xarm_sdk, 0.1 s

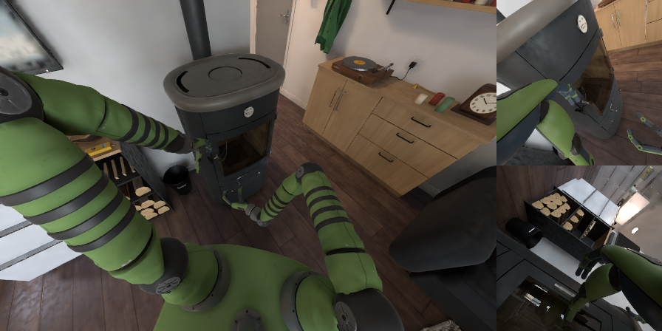R 521 202 653, 89 46 0, -46 89 -7, 70, tips 15 -2 144, 23 83 144, 6 83 143. L 493 330 923, 0 0 -100, -100 0 0, 118, tips 15 27 141, 23 -110 144, 6 -110 144. Camera 46 17 1530, 60 13 -79, 21 -98 0
right.set_servo_cartesian([520.6, 202.4, 653.4, -86.3, 86.0, -59.0])
right.set_gripper_position(506)
right.move_thumb(14.7, -2.1, 144.5)
right.move_index(22.7, 83.2, 143.9)
right.move_middle(6.0, 83.3, 143.4)
left.set_servo_cartesian([492.5, 330.0, 922.8, 179.9, -0.1, -90.0])
left.set_gripper_position(850)
left.move_thumb(15.1, 27.5, 140.9)
left.move_index(23.1, -110.2, 143.8)
left.move_middle(6.1, -110.3, 143.7)

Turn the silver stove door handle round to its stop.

finish()
